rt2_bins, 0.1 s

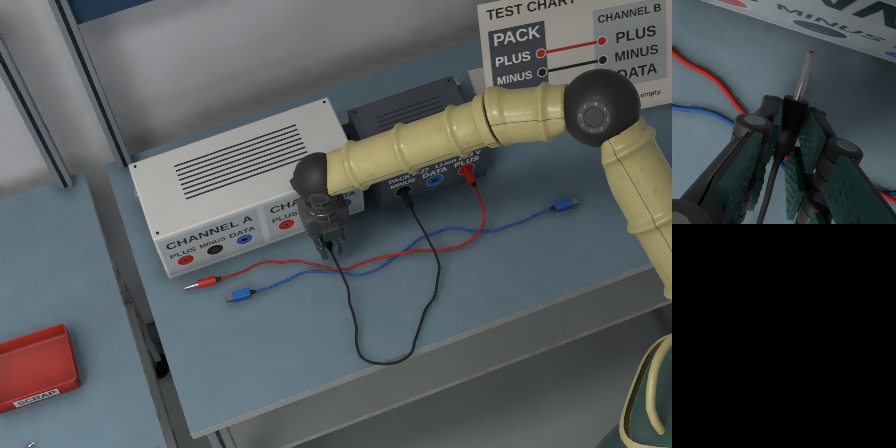R 819 -1 61, 5 -3 -100, -39 -92 1, 14. Camera -40 609 1850, 42 -31 -85, -68 -73 -7

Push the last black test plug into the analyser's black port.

0 130 128 128 128 128 128 254
